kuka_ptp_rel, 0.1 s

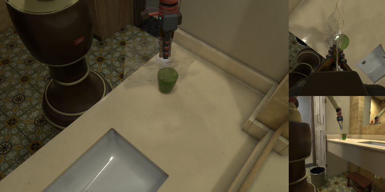R joints -10 18 36 79 -11 41 -32, 671 79 963, 14 -10 -98, 75 -64 17, 1. Torso joints 244. Camera 1045 -508 1623, -37 46 -81, 75 66 3

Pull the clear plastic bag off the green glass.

PTP_REL {A1 0.03, A2 0.08, A3 -0.05, A4 -0.08, A5 0.01, A6 0.07, A7 -0.02}
GRIP(41.5)
